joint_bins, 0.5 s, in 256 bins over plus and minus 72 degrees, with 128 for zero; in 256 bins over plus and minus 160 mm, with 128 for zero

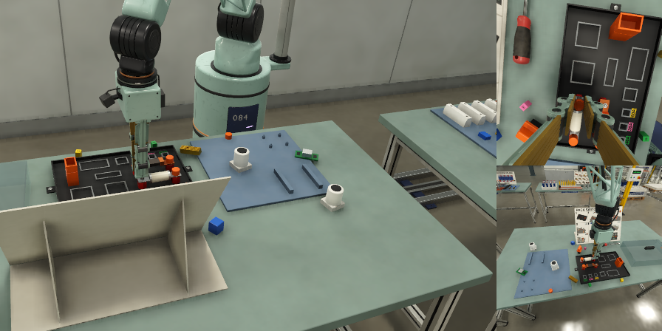R joints 40 36 101 0 43 50, 615 -498 874, -1 0 -100, -100 0 1, 19. Torso joints 5. Base. Camera 1671 -719 1617, -74 37 -56, 38 92 10

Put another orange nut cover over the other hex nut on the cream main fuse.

128 130 129 128 126 128 0 128 128 128 128
